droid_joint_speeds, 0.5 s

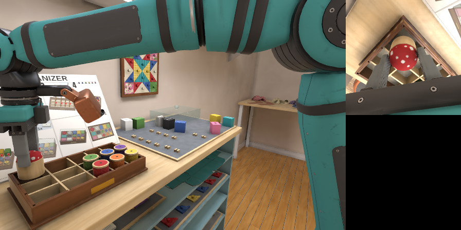R joints -6 12 87 0 80 150, 782 77 940, 0 0 -100, 60 -80 0, 48. Camera 365 355 1136, 27 -94 -22, -96 -28 4

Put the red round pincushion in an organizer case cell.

[0.00, 0.01, 0.03, 0.00, -0.04, 0.00, 0.60]
